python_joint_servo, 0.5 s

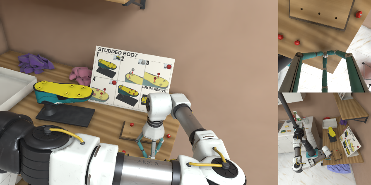R joints 78 84 -84 112 -96 82 -53, 406 -387 27, 0 0 -100, -14 -99 0, 14, tips 0 -12 198, 13 8 199, -11 7 199. Torso joints 307. Camera -238 -471 840, 78 19 -60, 29 -95 8
arm.servo_j([1.365, 1.458, -1.473, 1.955, -1.669, 1.424, -0.927])
arm.gripper.move(0.014)
arm.move_thumb(0.000, -0.012, 0.198)
arm.move_index(0.013, 0.008, 0.199)
arm.move_middle(-0.011, 0.007, 0.199)
torso.move(0.307)

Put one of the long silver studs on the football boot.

arm.servo_j([1.375, 1.463, -1.461, 1.961, -1.659, 1.444, -0.927])
arm.gripper.move(0.000)
arm.move_thumb(0.000, 0.002, 0.193)
arm.move_index(-0.007, -0.004, 0.190)
arm.move_middle(0.008, -0.005, 0.190)
